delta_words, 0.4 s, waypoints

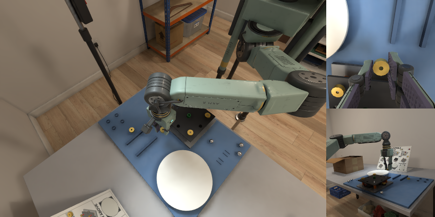R -25 552 243, 0 100 0, -77 0 64, 23. Base. Camera 666, -4 85 52, 100 4 0

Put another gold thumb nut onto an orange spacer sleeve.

R right 22 up 7 away 55 ccw 43 close 7
